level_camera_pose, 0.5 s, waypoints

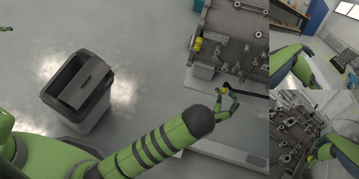R 368 1629 624, 24 21 95, 97 0 -25, 40, tips 15 14 146, 23 69 144, 6 69 143. L -557 1552 922, 62 47 63, 72 -2 -69, 118, tips 15 27 141, 23 -110 144, 6 -110 144. Camera 2358, 0 93 36, 100 0 0
R592907406524521595597500475040t500500500i500500500m500500500 L361888481562547563572498431118t500500500i500500500m500500500

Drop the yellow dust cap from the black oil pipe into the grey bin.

R592907407524521595597500475030t500501500i500490500m500490500
